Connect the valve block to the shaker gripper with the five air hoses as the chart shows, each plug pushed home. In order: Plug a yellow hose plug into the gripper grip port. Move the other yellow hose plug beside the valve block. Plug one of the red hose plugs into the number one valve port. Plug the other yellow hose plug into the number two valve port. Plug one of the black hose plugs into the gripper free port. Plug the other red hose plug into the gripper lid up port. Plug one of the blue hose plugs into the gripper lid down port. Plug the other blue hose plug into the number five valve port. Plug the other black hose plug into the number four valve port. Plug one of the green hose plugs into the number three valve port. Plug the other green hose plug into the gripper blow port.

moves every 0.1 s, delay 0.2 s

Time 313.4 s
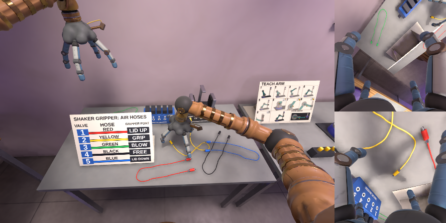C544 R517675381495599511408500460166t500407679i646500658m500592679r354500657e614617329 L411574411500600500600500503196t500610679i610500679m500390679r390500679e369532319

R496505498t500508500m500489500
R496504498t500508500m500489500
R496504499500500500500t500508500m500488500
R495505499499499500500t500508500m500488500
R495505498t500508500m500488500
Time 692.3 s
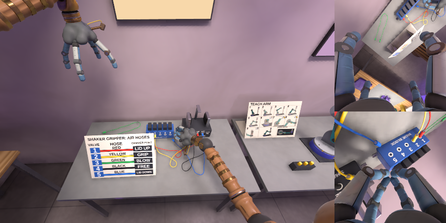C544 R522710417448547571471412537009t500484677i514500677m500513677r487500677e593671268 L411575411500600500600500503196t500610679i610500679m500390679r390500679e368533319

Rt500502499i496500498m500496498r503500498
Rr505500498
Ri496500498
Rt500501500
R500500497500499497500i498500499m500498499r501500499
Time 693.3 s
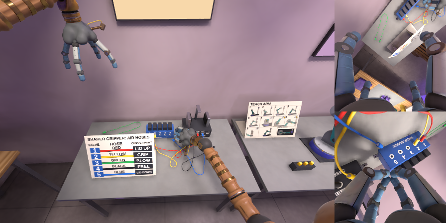C544 R521711415450551570460415534012t500484678i515500677m500515678r485500678e592672267 L411575410500600500600500503196t500610679i610500679m500390679r390500679e368533319

R499504495500498493500
R500504496500498493500r499500500
R499504497500498493500
R499504497500498493500
R499504496499497493500
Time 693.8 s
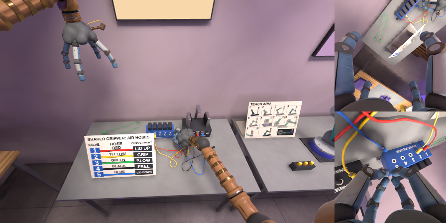C544 R520714413455557568449421533016t500482679i518500679m500517679r483500679e592672268 L411575411500600500600500503196t500610679i610500679m500390679r390500679e369533319

R499504497499497493500
R500504498500498494500
R499504498500498494500
R499504498500498494500
R499504499500498494500
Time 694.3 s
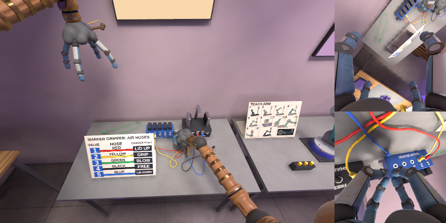C544 R520717412459563566438428530016t500482679i518500679m500517679r482500679e592671271 L411575411500600500600500503196t500610679i610500679m500390679r390500679e368533319

R499504499500498495500
R499504499500499496500
R498504499500499495500
R498503499499498495500
R498503499499498496500
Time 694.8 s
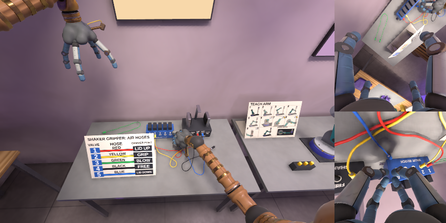C544 R519720412464567564429435528016t500482679i518500679m500517679r482500679e592670274 L411575410500600500600500503196t500610679i610500679m500390679r390500679e368533319

R499504499500499496500
R498504499500499496500
R498504499500498496500
R498504500500498496500
R498505499500499496500
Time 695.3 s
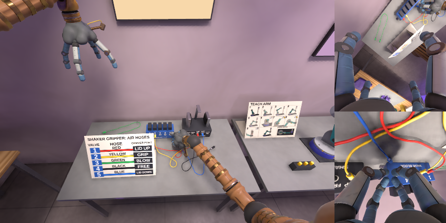C544 R517722412468571563423442527016t500482679i518500679m500517679r482500679e592669277 L411575410500600500600500503196t500610679i610500679m500390679r390500679e368533319

R498505499500499496500
R498504499500498496500
R499504500500499496500
R498504500500499497500
R497504499500499497500
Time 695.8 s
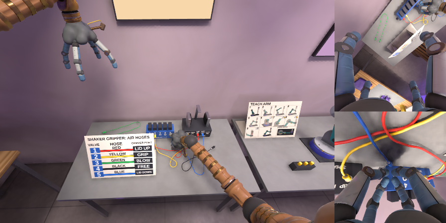C544 R516726413472574561417449524016t500482679i518500679m500517679r482500679e592667282 L411575410500600500600500503196t500610679i610500679m500390679r390500679e368532319

R498503500500499497500
R498502500500499497500
hold
hold
hold
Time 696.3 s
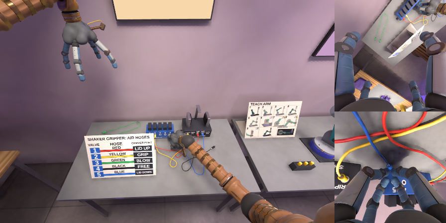C544 R514728413475575561414454523016t500482679i518500679m500517679r482500679e591667284 L411575410500600500600500503196t500610679i610500679m500390679r390500679e368532319

hold
hold
R502500498
hold
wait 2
R501499500
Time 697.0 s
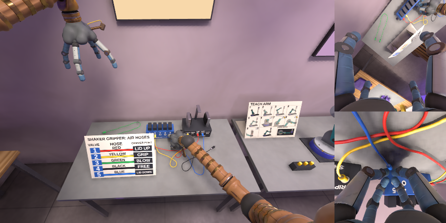C544 R515728413475576561414454523016t500482679i518500679m500517679r482500679e591667284 L411575410500600500600500503196t500610679i610500679m500390679r390500679e368532319

R502501501
R502502502
R501501502
R502501501
R503502500
R502503500
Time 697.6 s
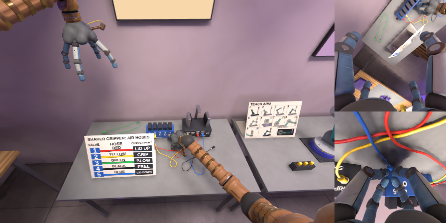C544 R515729414475576561414454523016t500482679i518500679m500517679r482500679e591666285 L411575410500600500600500503196t500610679i610500679m500390679r390500679e368532319

R501503499
R501503499
R501503499
R501503499e503497506
R501503499
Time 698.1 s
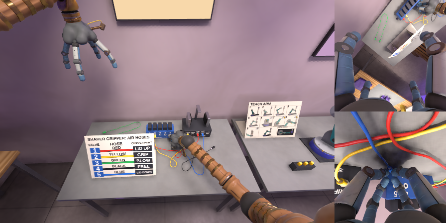C544 R515731415475576561414454523016t500482679i518500679m500517679r482500679e591666285 L411575410500600500600500503196t500610679i610500679m500390679r390500679e368532319

R501499499
Rt500498501i500499500
hold
hold
Rt500499501
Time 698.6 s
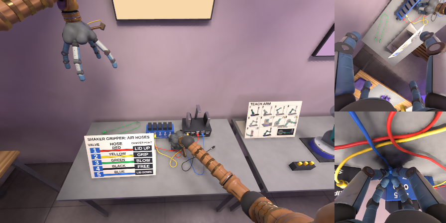C544 R515731415475576561414454523015t500483678i518500679m500517679r482500679e592666286 L411575410500600500600500503196t500610679i610500679m500390679r390500679e368532319

hold
hold
hold
hold
hold
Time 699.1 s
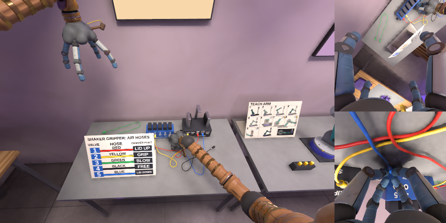C544 R515731415475576561414454523016t500482679i518500679m500517679r482500679e592666286 L411575410500600500600500503196t500610679i610500679m500390679r390500679e368532319

R500500498500499500500
R499500496499497500500
R498500495499494500500
R497500494499492500500
R497500494499492500500t500499500
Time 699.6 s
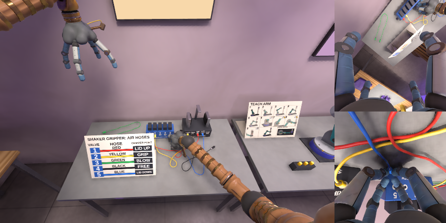C544 R515731414474576560414454521016t500482679i518500679m500517679r482500679e592665286 L411575410500600500600500503196t500610679i610500679m500390679r390500679e369532319

R497499494499492500500
R496500494499491500500
R498500495499491500500
R498500494499492500500
R499499494499492500500
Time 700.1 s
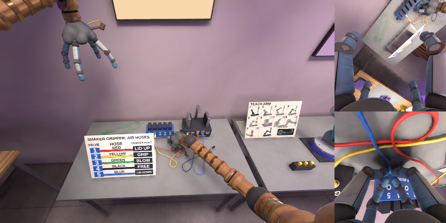C544 R512731411466577554411455508016t500482679i518500679m500517679r482500679e598662290 L411575410500600500600500503196t500610679i610500679m500390679r390500679e368532319

R498500494499491500500
R499500495499491500500
R499500495499492500500t500501500
R499500495499492499500t500501500
R498499495499491499500t500499500
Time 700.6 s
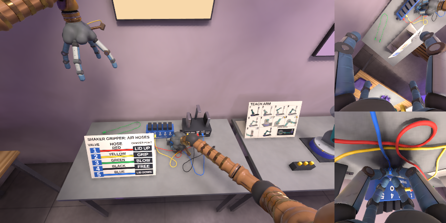C544 R511732409459578547410456494016t500482679i518500679m500517679r482500679e604657294 L411575410500600500600500503196t500610679i610500679m500390679r390500679e368532319

R498499495499491500500t500499500i499499500
R499500495499491500500
R499500495499492500500
R499499496499494500500i500498500
R500499497499496500500
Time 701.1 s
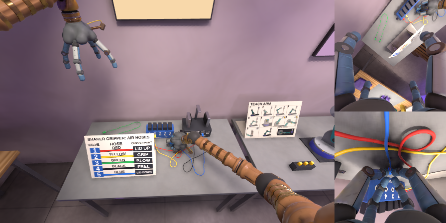C544 R509732406453579539412457480016t500482678i518501679m500517679r482500679e608652300 L411575410500600500600500503196t500610679i610500679m500390679r390500679e368532319

hold
Rt500500501
R500500499
hold
R500499499t500496500i504498500m500504500r497500500
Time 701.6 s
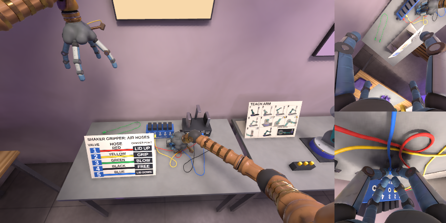C544 R509732405451580535413457475016t500482679i518500679m500517679r482500679e609649302 L411575410500600500600500503196t500610679i610500679m500390679r390500679e368532319

R500498499t500495500
R500497499t500495500i505498500
R500496499
R500496499t500501500i501501500
R500497500500500499500i499502500
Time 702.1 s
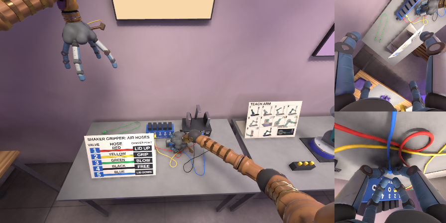C544 R509731405451580535413457475024t500477679i522498679m500521679r480500679e609649302 L411575410500600500600500503196t500610679i610500679m500390679r390500679e368532319

R499499501499500498500
R497500501
R496499501499501499500
R497498501499501499500
R498498501500500499500
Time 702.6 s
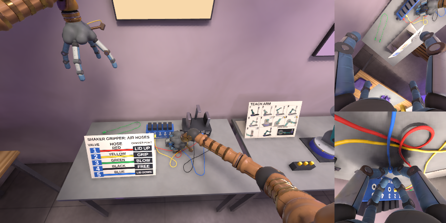C544 R508731406452581534412458476023t500479679i521500679m500521679r479500679e608648304 L411575410500600500600500503196t500610679i610500679m500390679r390500679e368532319

hold
hold
R502500498500498500500
R502501497500497500500
R502502497500498500500
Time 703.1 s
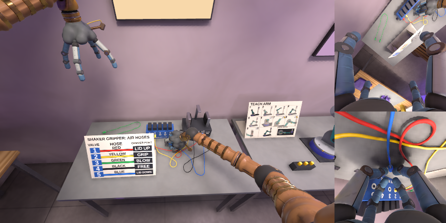C544 R507730406453582533412459476023t500479679i521500679m500521679r479500679e607648306 L411575410500600500600500503196t500610679i610500679m500390679r390500679e368532319

R501503498
R501503499
R501503499
R501503499
R500504499i500499500
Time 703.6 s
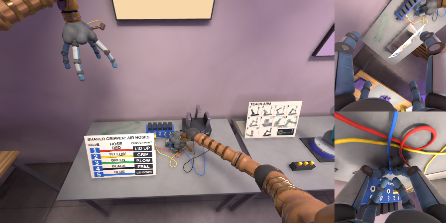C544 R507732406452582532412459474023t500479679i521501679m500521679r479500679e607648306 L411575410500600500600500503196t500610679i610500679m500390679r390500679e368532319

R500505498
R499505498t500497501
R499505498t500496501
Rt500495502i501497501
Rt500494503i501496501
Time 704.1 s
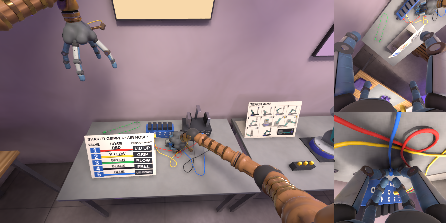C544 R508733406452582532412459474020t500482677i521502678m500521679r479500679e607648306 L411575410500600500600500503196t500610679i610500679m500390679r390500679e368532319

hold
Rt500494503i502497501m500498500r502500500
Rt500495502i502498501m500495500r504500500
Rt500496502r504500500
Rt500497502i500498500m500499499r501500499
Rt500500501i495498498m500496497r504500497
R500504497t500501500i494498498m500496497r505500497
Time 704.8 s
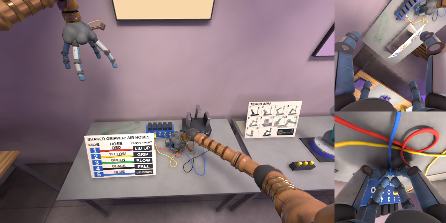C544 R508733406453582532412459474016t500482677i520502678m500517678r483500678e606648306 L411575411500600500600500503196t500610679i610500679m500390679r390500679e368533319

R499503497m500496498
R499501497i495496498
hold
R499500498
hold
hold
